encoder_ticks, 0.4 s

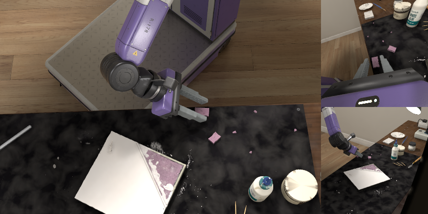R joints -125 92 124 112 143 86 -131, 273 571 17, -45 58 -68, 79 61 0, 40. Torso joints 355. Camera 617 820 1017, -25 -30 -92, -69 72 -5
630,3094,3460,3318,3670,3022,554,40,355

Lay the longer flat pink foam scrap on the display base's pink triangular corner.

626,3097,3455,3315,3660,3014,563,30,355
